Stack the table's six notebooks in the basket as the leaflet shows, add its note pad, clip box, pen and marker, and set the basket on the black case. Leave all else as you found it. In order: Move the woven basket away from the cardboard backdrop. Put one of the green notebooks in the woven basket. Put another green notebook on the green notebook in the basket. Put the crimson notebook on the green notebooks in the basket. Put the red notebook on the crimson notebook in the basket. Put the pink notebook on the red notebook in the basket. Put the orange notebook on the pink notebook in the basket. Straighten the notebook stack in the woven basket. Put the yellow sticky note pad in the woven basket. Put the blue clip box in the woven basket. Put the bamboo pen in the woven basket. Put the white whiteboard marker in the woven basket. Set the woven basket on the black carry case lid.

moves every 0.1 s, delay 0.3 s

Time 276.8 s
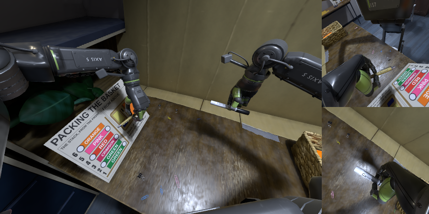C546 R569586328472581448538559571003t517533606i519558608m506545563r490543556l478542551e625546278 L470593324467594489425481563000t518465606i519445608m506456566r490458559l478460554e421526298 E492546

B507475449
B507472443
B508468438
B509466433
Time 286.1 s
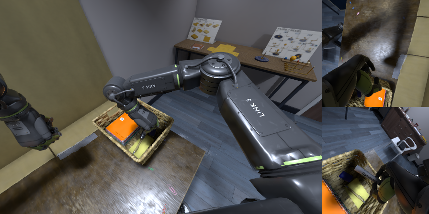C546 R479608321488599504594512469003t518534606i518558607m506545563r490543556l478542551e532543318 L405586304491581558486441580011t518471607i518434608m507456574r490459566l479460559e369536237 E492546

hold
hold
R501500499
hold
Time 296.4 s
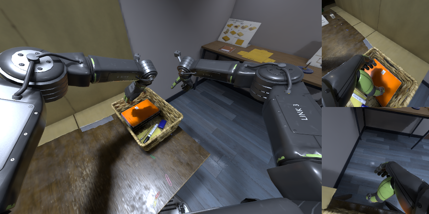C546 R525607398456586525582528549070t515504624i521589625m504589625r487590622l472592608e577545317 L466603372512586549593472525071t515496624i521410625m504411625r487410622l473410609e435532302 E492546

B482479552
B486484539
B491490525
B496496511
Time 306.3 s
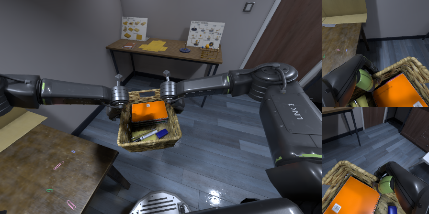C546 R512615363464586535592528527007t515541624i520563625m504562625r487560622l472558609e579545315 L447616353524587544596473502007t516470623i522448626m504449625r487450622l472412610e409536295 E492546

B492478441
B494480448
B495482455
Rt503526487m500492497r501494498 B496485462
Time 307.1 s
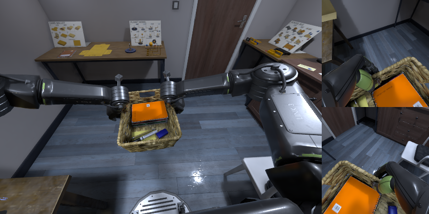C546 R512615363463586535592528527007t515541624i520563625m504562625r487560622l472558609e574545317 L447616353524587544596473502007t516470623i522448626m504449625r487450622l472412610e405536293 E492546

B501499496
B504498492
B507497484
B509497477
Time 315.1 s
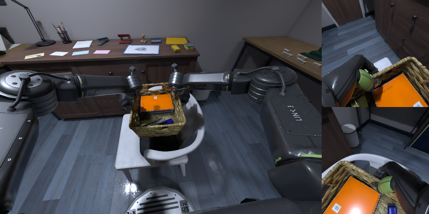C546 R523616382465586537593528523007t515540624i520562625m504562625r487559621l472558609e576547317 L457617375526587543596473497007t516471623i521449625m504449625r488450623l472412610e422543301 E492546

R499517498e498521501 L499517499e500521500
R500517498e499521500 L500517499t504474490m501508496r500503498e500521500
R500518499e499522500 L500518499e500522500
R500519499e499523500 L500520498e500523500
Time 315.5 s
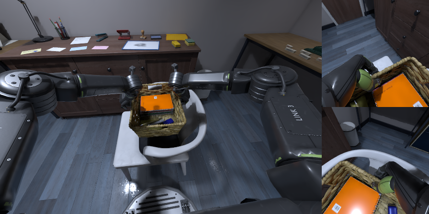C546 R523616382465586537593528523007t515540624i520562625m504562625r487559621l472558609e576547317 L457618375526587543596473497007t516471623i521449625m504449625r488450623l472412610e421543301 E492546

R500519499e499523500 L500520498e500523500
R500519498e499523500 L500519498e500523500
R500518498e499523500 L500518499e500522500
R500516498e499521500 L500516499e499521500
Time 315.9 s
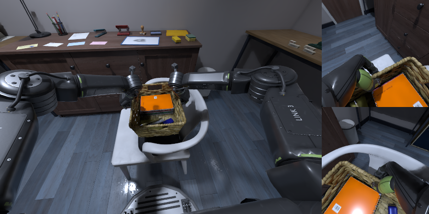C546 R523616382465586537593528523007t515540624i520562625m504562625r487559621l472558609e576547317 L457618375526587543596473497007t516471623i521449625m505449625r487451622l472412610e422543301 E492546

R500512499e499518500 L500512499e499518500
R499508499e499514500 L499508498e499513499
R499504499e498510501 L499504499e500509500
R500499498500500500500
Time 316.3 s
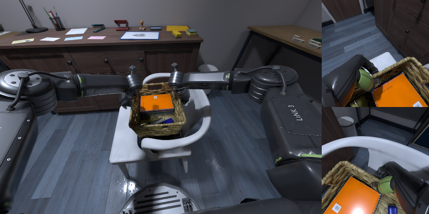C546 R523616382465586537593528523007t515540624i520562625m504562625r487559621l472558609e576548317 L457617375526587543596473497007t516471623i521449625m505449625r487450622l472412610e421544301 E492546

R500496499 L500497499
hold
hold
hold
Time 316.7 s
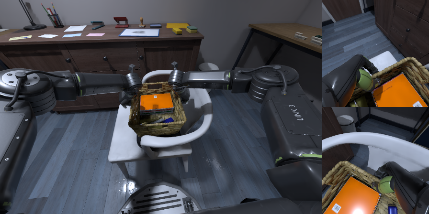C546 R523614382465586537593528523007t515540624i520562625m504561625r487559621l472558609e576547317 L457616376526587543596473497007t516471623i521449625m505449625r487451622l472412610e421542301 E492546

hold
hold
R500498499 L500498499
hold
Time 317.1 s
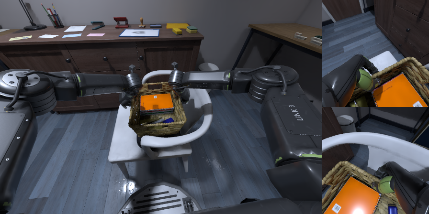C546 R523615382465586537593528523007t515540624i520562625m504561625r487559621l472558609e576547317 L457616375526587543596473497007t516471623i521449625m505449625r487451622l472412610e421542301 E492546

R500499499e499502500 L500499499e500502500
L500499499
R500499498e499503500 L500500498e500503500
R499499499 L499500498
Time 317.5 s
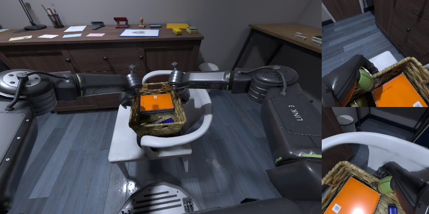C546 R523615382465586537593528523007t515540624i520562625m504561625r487559621l472558609e576547317 L457616375526587543596473497007t516471623i521449625m505449625r487451622l472412610e421542301 E492546

R500501499 L499501498
R500500499e499504500 L500500499e500504500
R500501498e499506500 L500501499e501507501
R500501498 L500501499
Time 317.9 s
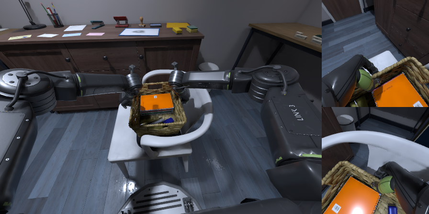C546 R523615382465586537593528523007t515540624i520562625m504561625r487559621l472558609e576547318 L457616375526587543596473497007t516471623i521449625m505449625r487451622l472412610e421542301 E492546

R500500499 L500500499
R500502499e499505500 L500502499e500505500
R500503499e498507501 L500503499
R499502499e498507501 L499502498
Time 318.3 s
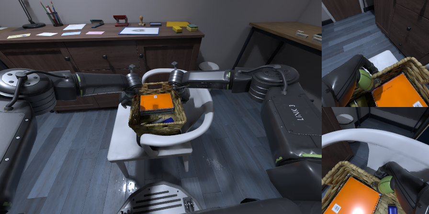C546 R523615382465586537593528523007t515540624i520562625m504561625r487559621l472558609e576547317 L457616375526587543596473497007t516471623i521449625m505449625r487451622l472412610e421542301 E492546

R499500499e499504500 L499501499e499505500
R500502498e499505500 L500503499e500506500
R500503498e499507500 L500505499e501508501
R500496499e499499500 L499497499m500507496r500502500e500499500
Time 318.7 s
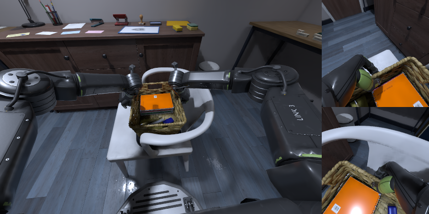C546 R523615382465586537593528523007t515540624i520562625m504562625r487559621l472558609e576547318 L457616375526587543596473497007t516471623i521449625m505449625r487451622l472412610e421542301 E492546

hold
hold
hold
hold
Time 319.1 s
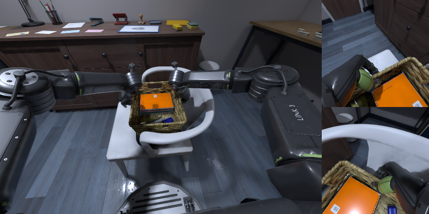C546 R523614382465586537593528523007t515540624i520562625m504561625r487559621l472558609e576546318 L457614375526587543596473497007t516471623i521449625m505450625r487451623l472412610e421541301 E492546

Lr501503499
R500497499 L500498499
hold
R500498499 L500499499
R500499499 L500500499
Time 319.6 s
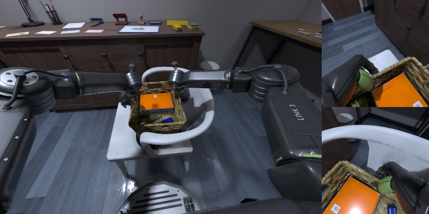C546 R523614382465586537593528523007t515540624i520562625m504561625r487559621l472558609e576546318 L457615376526587543596473497007t516471623i521449625m505450625r487451623l472412610e421541301 E492546

R500500499 L500501499
R499500499 L499502499
R499500499e499504500 L499503499e499506500
R499501498e500506500 L499505499
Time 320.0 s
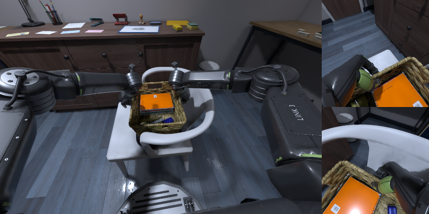C546 R523615382465586537593528523007t515540624i520562625m504561625r487559621l472558609e576547318 L457615376526587543596473497007t516471623i521450625m505450625r487451623l472412610e421542302 E492546

R500497499e500499500 L499497499e500499500
Lt503472489i499518491m500505497
hold
hold
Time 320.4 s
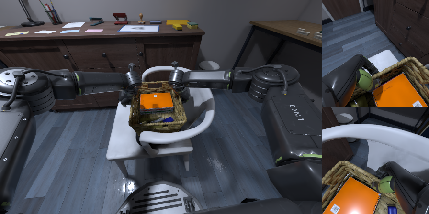C546 R523614382465586537593528523007t515540624i520562625m504561625r487559621l472558609e576546318 L457614376526587543596473497007t516472624i521450625m505450624r487451623l472412610e421541302 E492546

hold
R500498499t502521491i500486495m501495498r500497499 L500499499t503478493i500515493m500505498
R500501499t500508497i500495498m500498499r500499500 L500502499t501491498i500506498m500502499r500501499
Rt500499500i500501500m500501500r500501500l500501500 L500503499t500501500i501499500m500499500r500499500
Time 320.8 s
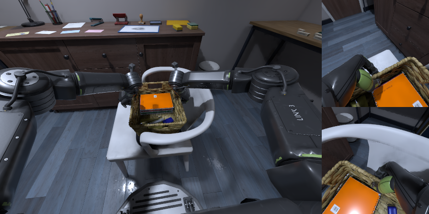C546 R523615382465586537593528523007t515540624i520562625m504561625r487559621l472558609e576547318 L457614376526587543596473497007t516472623i520450625m504450624r487451623l472412610e421541301 E492546

Rt500497500i500503500m500503500r500503500l500503500 Lt500503500i502497500m500497500r500497500l500497499
R499501499t500496500i500505500m500505500r500504500l500506500 Lt500504500i501495500m500495500r500496500l500496499
R499499499t500480500i500516500m500515500r500513500l500516500 L500499500t500514500i500479500m500483500r499477500l500491496
R500488499t500476500i500518500m500517500r500518500l499516501 L499487499t499518500i501472500m500474501r498472500l499488494
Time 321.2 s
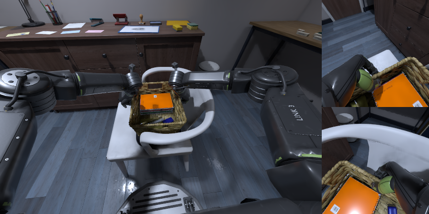C546 R523615383465586537593528523012t515537624i520565625m504564625r487561621l472560609e576547318 L457615376526587543596473497012t516475624i519448625m504448624r487449623l472410609e421542302 E492546

R500474499t500482500i501510500m500511500l500515500 L499474499t499511500i501479500r500478499l500491496
R500460498i501502500l501509500 L498461497t499501500l501497499
R501450495r501502500 L498452494m500496500r501496499l501502501
R502446488 L501447488r501498499l501504502
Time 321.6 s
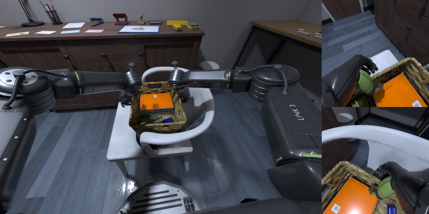C546 R523611382465586537593528523049t515516625i520581625m504579625r487578621l472577610e577545317 L457611376526587543596473497051t515490624i520423625m504425625r486424623l471399604e421539301 E492546

R502447480 L503447481t500498500l501505503
R502450475 L504449476l500507503
R503453473 L504451473l500508503
R503453471 L504453471l500507502
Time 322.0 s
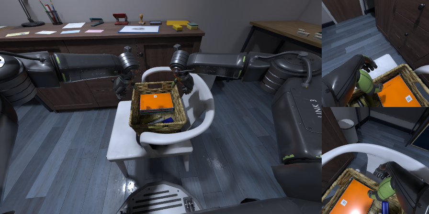C546 R524586376465586537593528523050t515514625i521580625m504580625r488580621l473582609e580535314 L457587370526586543596473497050t515486624i521421625m504421625r488420621l472404606e417528297 E492546

R503454471e509476487 L504454471l500506500e494472483
R502459474e506478488 L504460475l500505499
R502467479 L503468480500500500500l500505499
R501482488 L501483488l499501499
